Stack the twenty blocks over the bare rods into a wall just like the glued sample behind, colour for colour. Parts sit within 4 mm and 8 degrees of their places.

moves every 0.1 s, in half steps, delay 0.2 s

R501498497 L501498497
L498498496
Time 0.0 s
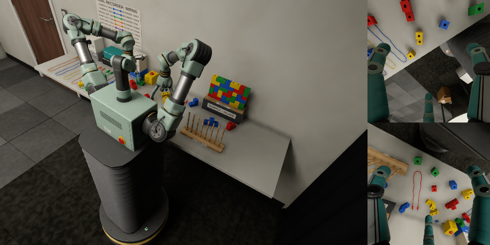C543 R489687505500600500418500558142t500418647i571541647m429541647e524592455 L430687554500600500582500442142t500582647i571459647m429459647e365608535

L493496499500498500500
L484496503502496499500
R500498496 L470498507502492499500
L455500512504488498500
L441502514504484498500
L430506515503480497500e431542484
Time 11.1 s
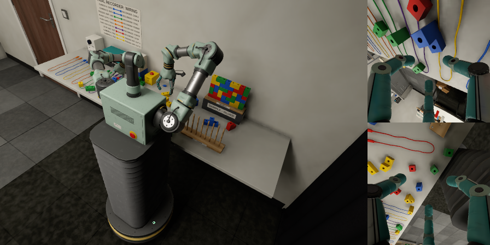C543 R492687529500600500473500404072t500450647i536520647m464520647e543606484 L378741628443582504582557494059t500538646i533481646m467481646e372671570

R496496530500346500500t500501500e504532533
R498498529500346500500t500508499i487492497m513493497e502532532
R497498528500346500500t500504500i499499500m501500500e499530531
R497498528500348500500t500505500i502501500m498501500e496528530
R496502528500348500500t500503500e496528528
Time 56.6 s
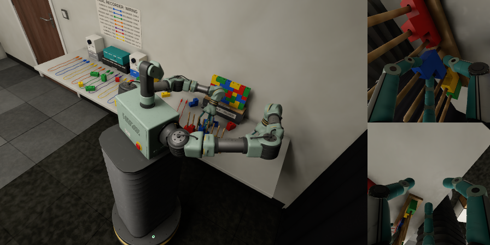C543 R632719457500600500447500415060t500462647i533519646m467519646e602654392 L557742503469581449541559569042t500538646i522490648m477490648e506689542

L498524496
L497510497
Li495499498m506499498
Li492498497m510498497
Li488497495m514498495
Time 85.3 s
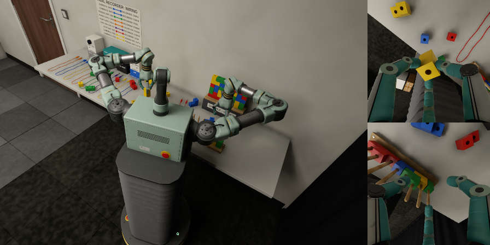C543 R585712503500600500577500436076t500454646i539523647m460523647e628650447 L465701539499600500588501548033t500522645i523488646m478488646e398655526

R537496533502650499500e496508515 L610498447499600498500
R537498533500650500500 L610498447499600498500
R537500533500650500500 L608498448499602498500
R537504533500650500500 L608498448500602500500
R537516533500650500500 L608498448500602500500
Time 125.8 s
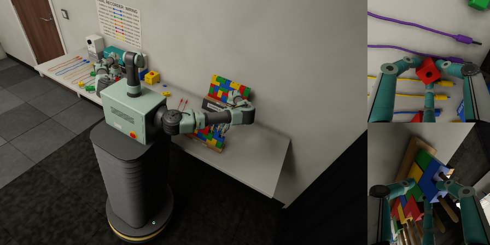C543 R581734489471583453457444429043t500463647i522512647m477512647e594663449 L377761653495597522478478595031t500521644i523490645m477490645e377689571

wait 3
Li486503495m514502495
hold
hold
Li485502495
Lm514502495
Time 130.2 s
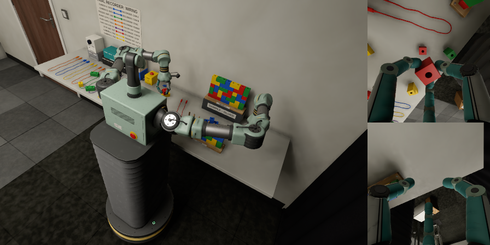C543 R624715463501600491510491401060t500462647i533519647m467519647e591659404 L494710546506599486540485410031t500521644i522489646m477489645e429661577

R529512473512484501500 L641498367502604499500
R515504484 L632496375504598498500
L619498386503590497500i486503495
L592498409501570497500
R497496499 L565498435501552497500
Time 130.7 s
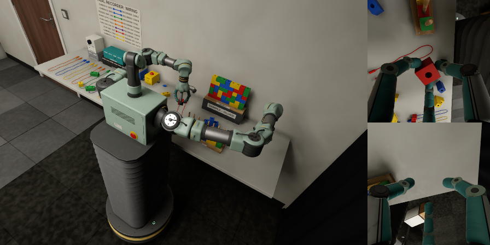C543 R632719457500600500523500403060t500462647i533519647m467519647e590662400 L521710521496599487475486404031t500521644i522489646m478489645e464655561

L536498464
L516498482501516497500m513503496
Li486502495
L499496498499502498500
Lm514503495
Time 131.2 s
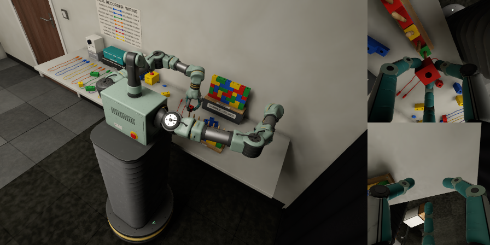C543 R633719457500600500523500403060t500462647i533519647m467519647e590662400 L532710511494599489448487415031t500521644i522489646m477488645e474653552

hold
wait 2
R495496498 L496498500
R494494501 L493500503
R492494502
L493500503
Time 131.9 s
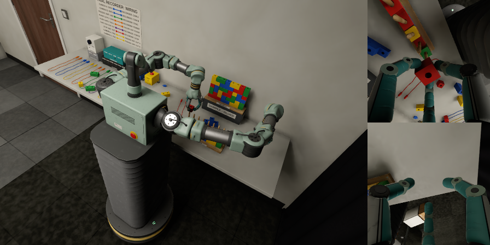C543 R633719457500600500523500403060t500462647i533519647m467519647e590662400 L532710511494599488448487416031t500520644i522488646m477488646e474653553

hold
hold
hold
R497496497 L496504495499500503500
L493512494498502505500
L493524494i486503495m515502495
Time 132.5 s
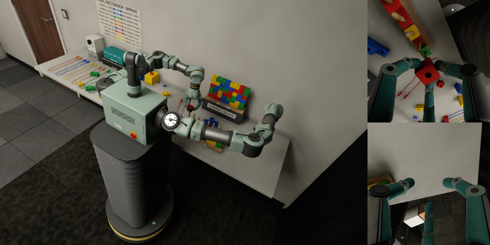C543 R632718457500600500523500403060t500462647i533519647m467519647e590662400 L532711512494599488448487416031t500520644i522488646m477488646e473653553

L494532496
L497540497
L497550497t500498499
L497564499e505554502
L496578500
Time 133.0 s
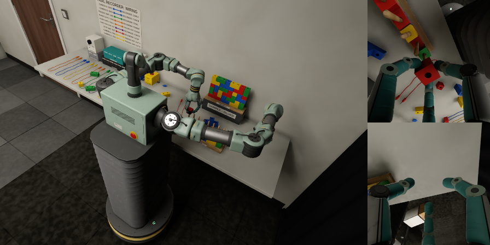C543 R632718457500600500523500403060t500462647i533519647m467519647e590662400 L531718511492599488448485416031t500520644i522488646m477488646e474657553

L496580500
L496572500
L497552499
L497536497
hold
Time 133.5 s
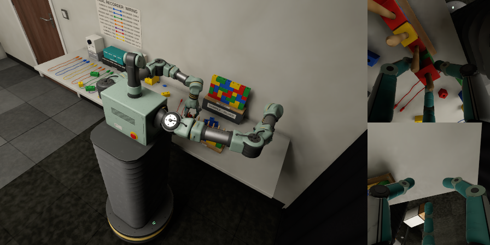C543 R632718457500600500523500403060t500462647i533519647m467519647e590663400 L531731511492599488448485416031t500520644i522488646m477488646e475667554

Lm515503494
hold
hold
hold
Lt500499500i492502498m508501498
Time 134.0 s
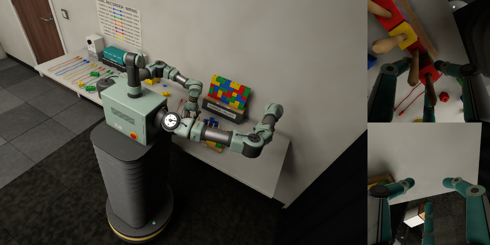C543 R632718457500600500523500403060t500462647i533519647m467519647e590663400 L531734511492599488448485416031t500520644i522488646m478488646e475669554

Lt500499500i499500500m500500501
L497494499t500502500i501499500m499499500
L497492499t500503500i502499500m498499500
L497482499t500504500i503498499m497498499
L496470500t500510501i507496500m493495500
L496438500t500517502i513492500m488492500
L496410500t500516502
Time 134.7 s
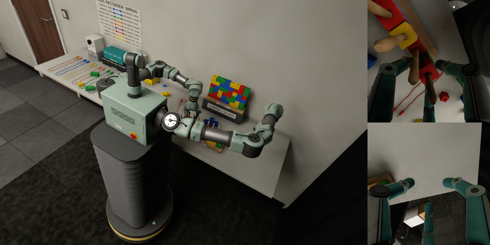C543 R632718457500600500523500403060t500462647i533519647m467519647e590663400 L531733511492599488448485416039t500524644i525487646m474486646e475668554

L497392499t500511501i507495500
L497392499
L493414499
L487440501500498500500t500501500e492472502
L468468512500492500500e476492520
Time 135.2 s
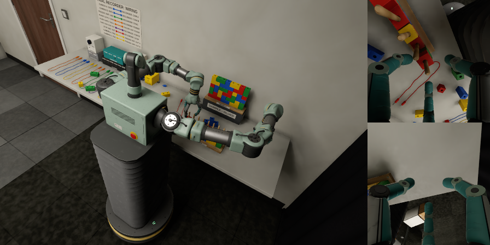C543 R632718457500600500523500403060t500462647i533519647m467519647e590663400 L531717511492599488448485416069t500542646i537479646m463479646e474656553

L443484524502486499500
L409496542504480498500
L378504554505474497500
L356518564507468497500
L345532570507466497500e360534582
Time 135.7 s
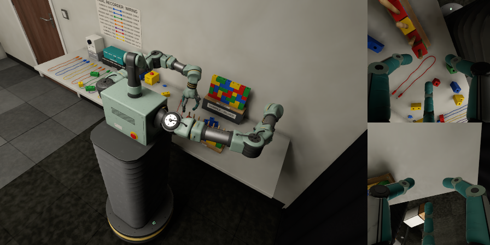C543 R632719457500600500523500403060t500462647i533519647m467519647e590662400 L523711515493599488454487412069t500543646i537479646m463479646e464655561

L339550572507464497500e348548577
L339562572508464498500e341556567
L337570571508462498500
L337574571509462500500
L337576571509462500500
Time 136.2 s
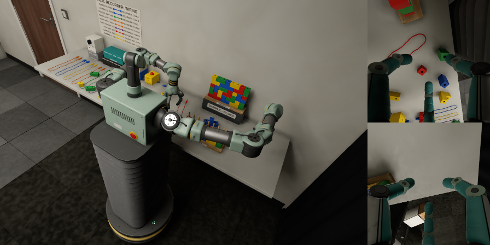C543 R632718457500600500523500403060t500462647i533519647m467519647e590662400 L494719529498600492474492404069t500543646i537479646m463479646e435663576

L340576569509464500500
L349576565509466500500
L366574558507470501500
L393570545505476502500
L425562533505484502500
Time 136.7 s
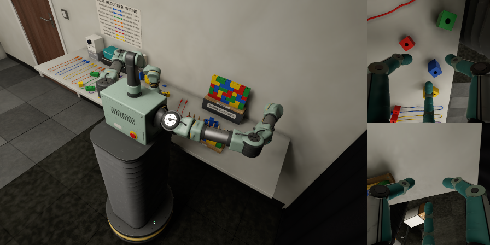C543 R632718457500600500523500403060t500462647i533519647m467519647e590662400 L462736544500600498500498400069t500543646i537479646m463479646e400671579

L456550518
L477534508503496501500
L490520502
hold
hold
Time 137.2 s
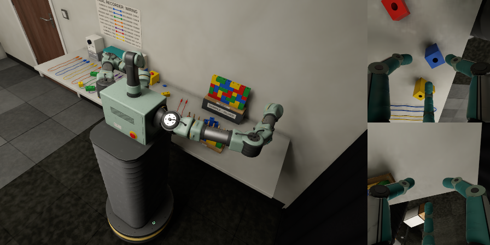C543 R632718457500600500523500403060t500462647i533519647m467519647e590662400 L453745549500600500507500400069t500543646i537479646m463479646e389676576

hold
hold
Lt500508500i496502501m504502501
Li497501501m503502501
Li497501501
Li497502501m503502501
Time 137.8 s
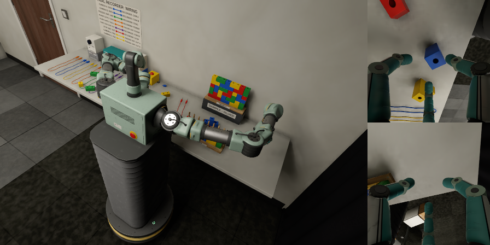C543 R632718457500600500523500403060t500462647i533519647m467519647e590662400 L453746549499600500508500400070t500547646i536480647m464479647e389677576

Li496502501m504502501
Li496503500
Li495503500m505503500
Li495503500m505503500
Li495503500m505503500
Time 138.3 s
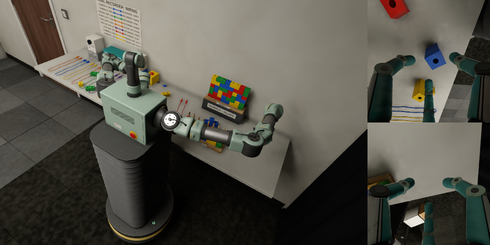C543 R632718457500600500523500403060t500462647i533519647m467519647e590662400 L453746549499600500508500400065t500550646i531482648m469482648e389677576

Li495503499m505503499
Li495503499m505503499
Li495503499m505503499
Li496502499m505503499
Li497502500
